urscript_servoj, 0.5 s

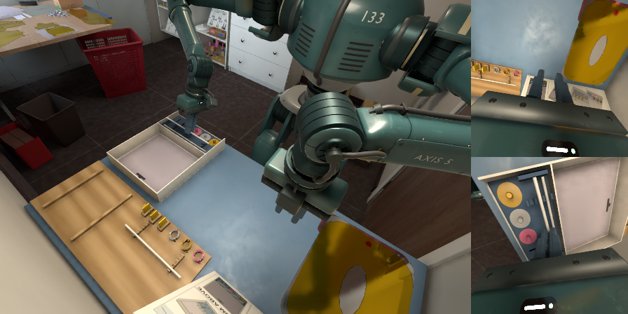R joints 80 80 -115 136 -136 60 -20, 327 -298 851, 31 0 -95, 95 0 31, 4. L joints 93 30 -90 87 96 -95 58, 488 123 1008, -9 1 -100, -1 100 1, 22. Torso joints 416. Base. Camera 728 145 1371, -57 -36 -74, -60 80 8
servoj([1.3943, 1.4040, -2.0071, 2.3719, -2.3687, 1.0487, -0.3568]) # right
rq_move(246) # right
servoj([1.6202, 0.5161, -1.5667, 1.5237, 1.6831, -1.6552, 1.0183]) # left
rq_move(203) # left
set_torso([0.416])
set_base([0.000, 0.000, 0.0000])

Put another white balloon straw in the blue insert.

servoj([1.4117, 1.3553, -2.0937, 2.3223, -2.4243, 1.0047, -0.3091]) # right
rq_move(214) # right
servoj([1.6194, 0.5160, -1.5672, 1.5239, 1.6824, -1.6543, 1.0185]) # left
